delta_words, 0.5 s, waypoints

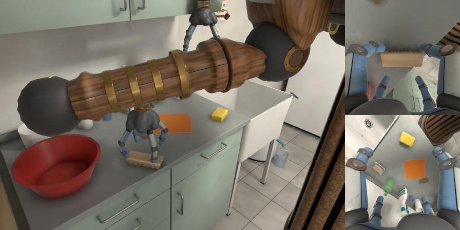R 144 291 1194, 0 100 0, -76 0 -65, 195, tips 0 -110 179, 109 0 179, 0 109 179, -109 0 179. L -108 591 774, 0 100 0, 86 0 51, 130, tips 0 75 179, 74 0 179, 0 -74 179, -74 0 179. Camera 664, 0 49 87, 100 -1 0

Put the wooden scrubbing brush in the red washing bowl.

R right 0 tipaway 0 L down 39 near 3 close 40t500478500i478500500m500522500r522500500
